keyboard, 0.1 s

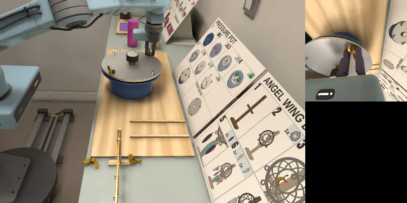R 31 413 869, 0 100 0, 100 0 5, 14. Base. Camera 549, 5 60 79, 100 -8 0

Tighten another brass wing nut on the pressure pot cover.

> s1 e4 x14
